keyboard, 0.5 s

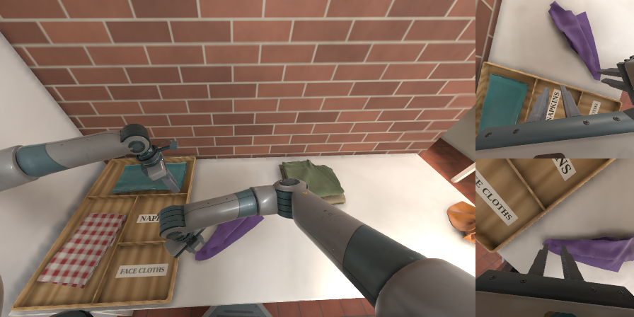R -153 702 225, 7 99 8, 67 -11 73, 32. L -250 565 402, 16 99 7, 45 -1 -89, 30. Base. Head 2 45. Camera 1585, 0 71 70, 100 0 0

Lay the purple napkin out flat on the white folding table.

-
